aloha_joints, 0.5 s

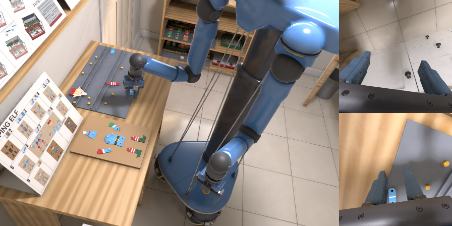R joints 17 -4 123 1 -113 92, 393 -311 64, 10 -2 -100, 94 -32 10, 33. L joints 15 -1 117 0 -114 0, 407 303 53, 3 1 -100, -26 97 0, 94. Torso joints 679. Base. Camera 964 578 1120, -47 -49 -74, -80 58 13
[0.262, -0.017, 2.042, 0.002, -1.997, 0.001, 1.00, 0.304, -0.078, 2.143, 0.014, -1.968, 1.603, 0.36, 0.679, 0.000, 0.000, 0.000]

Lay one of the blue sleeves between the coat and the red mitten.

[0.261, -0.017, 2.042, 0.001, -1.996, 0.001, 1.00, 0.569, -0.095, 2.115, -0.003, -1.974, 1.481, 0.36, 0.679, 0.000, 0.000, 0.000]
